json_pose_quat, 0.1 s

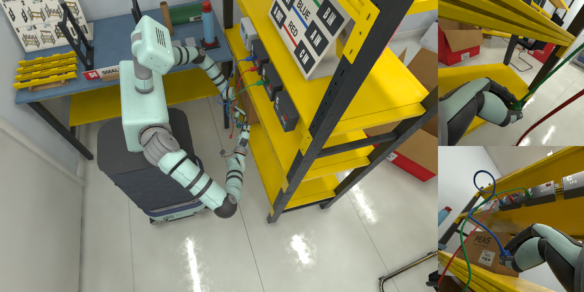R 468 -56 813, 32 90 -31, 45 14 88, 9, tips 13 29 104, 18 50 105, 4 50 106. L 489 98 601, -41 -77 -50, -91 34 23, 9, tips 13 -28 104, 19 -49 106, 4 -50 105. Base. Camera 229 -717 1829, 8 50 -86, 97 -23 -5
{"right": {"position": [0.468, -0.056, 0.813], "rotation": [0.013, -0.290, -0.756, -0.587], "gripper": 0.009, "thumb": [0.013, 0.029, 0.104], "index": [0.018, 0.050, 0.105], "middle": [0.004, 0.050, 0.106]}, "left": {"position": [0.489, 0.098, 0.601], "rotation": [0.462, 0.540, -0.675, 0.198], "gripper": 0.009, "thumb": [0.013, -0.028, 0.104], "index": [0.019, -0.049, 0.106], "middle": [0.004, -0.050, 0.105]}, "base": [0.000, 0.000, 0.000]}

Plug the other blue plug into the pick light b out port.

{"right": {"position": [0.468, -0.056, 0.814], "rotation": [0.010, -0.282, -0.757, -0.590], "gripper": 0.000, "thumb": [0.015, 0.048, 0.097], "index": [0.017, 0.039, 0.101], "middle": [0.004, 0.043, 0.102]}, "left": {"position": [0.491, 0.097, 0.602], "rotation": [0.461, 0.543, -0.673, 0.199], "gripper": 0.000, "thumb": [0.014, -0.047, 0.097], "index": [0.017, -0.036, 0.101], "middle": [0.004, -0.044, 0.102]}}
